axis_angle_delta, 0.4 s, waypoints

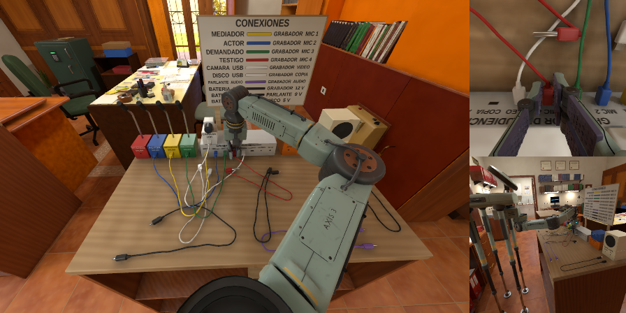R 787 2 47, 12 2 -99, -5 100 2, 14. Base. Head 0 41. Camera 240 0 504, 75 0 -66, 0 -100 0

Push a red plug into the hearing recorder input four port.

position: 0.0 0.0 0.0; rotation: -0.21 0.84 -0.51 1.1; gripper: 2.6
base: 0.0 0.0 0.0
